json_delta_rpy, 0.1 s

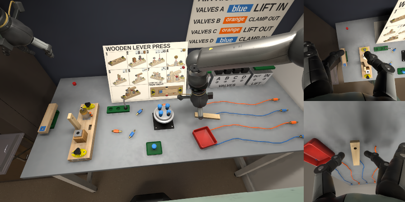R 525 -284 47, -5 -27 -96, 98 -20 0, 50, tips 0 -34 145, 23 102 129, 0 33 147, -23 103 129. L 630 353 351, 43 -1 -90, -19 -98 -8, 50, tips 0 35 145, 23 -99 132, 0 -33 146, -23 -102 129. Base. Camera 131 -6 665, 61 -6 -79, -9 -100 0

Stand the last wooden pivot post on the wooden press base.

{"right": {"position": {"x": 2.0, "y": 1.5, "z": -7.4}, "grip": 0.34, "thumb": {"thumb_x": 0.0, "thumb_y": 3.2, "thumb_z": 0.0}, "middle": {"middle_x": 0.0, "middle_y": -3.0, "middle_z": 0.0}}}
